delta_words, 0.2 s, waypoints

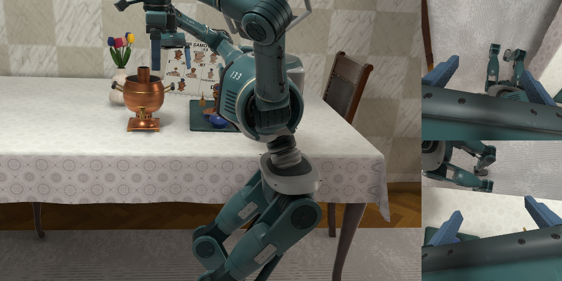R -121 367 1652, 19 88 -43, -92 0 -40, 110. L -125 236 1122, 0 100 0, -10 0 100, 110. Base. Camera 1466, 2 37 93, 100 -5 0

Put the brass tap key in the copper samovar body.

R left 8 down 2 away 9 tipnear 8 cw 10 tipright 8 L right 0 B500500500
